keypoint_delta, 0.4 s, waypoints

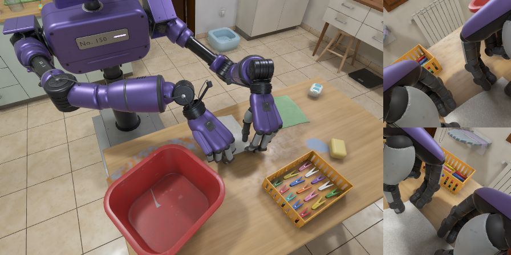R 123 852 601, 12 99 10, 66 0 -75, 27, tips 26 56 218, 42 108 220, 11 110 219, -18 70 116, -37 68 105. L 260 853 651, -15 99 -4, -28 0 96, 28, tips 27 -54 217, 41 -110 219, 11 -108 219, -17 -70 116, -37 -68 104. Camera 1681, 0 75 66, 100 0 0

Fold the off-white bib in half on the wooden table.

R498502505509500491489501513t500508500i500490500m500493500r500500500l500500500 L498505504502499493496500512t500495500i500505500m500506500r500500500l501500500
